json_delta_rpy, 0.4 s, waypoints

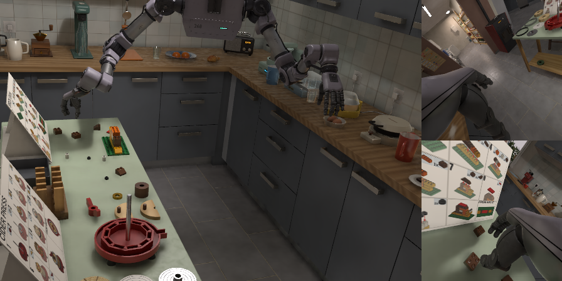R 267 -620 952, 0 0 -100, -58 -81 0, 48, tips 15 15 124, 23 78 125, 5 78 125, -11 40 66, -27 37 59. L 593 425 1179, 0 0 -100, -100 0 0, 96, tips 15 12 123, 26 -105 124, 5 -106 125, -16 -106 122, -40 -102 103. Base. Camera 2234 -229 1730, -91 12 -40, 9 99 10

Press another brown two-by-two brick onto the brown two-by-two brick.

{"right": {"position": {"x": -25.2, "y": -66.1, "z": -13.6}, "rotation": {"roll": -0.3, "pitch": 0.3, "yaw": -17.5}, "thumb": {"thumb_x": 0.1, "thumb_y": -0.4, "thumb_z": 0.2}, "index": {"index_x": -0.4, "index_y": 0.5, "index_z": 0.4}, "middle": {"middle_x": 0.0, "middle_y": 0.0, "middle_z": -0.1}, "ring": {"ring_x": -0.2, "ring_y": -0.5, "ring_z": -0.4}, "little": {"little_x": -0.3, "little_y": -0.1, "little_z": 0.1}}, "left": {"position": {"x": 0.0, "y": -0.2, "z": -0.1}}}
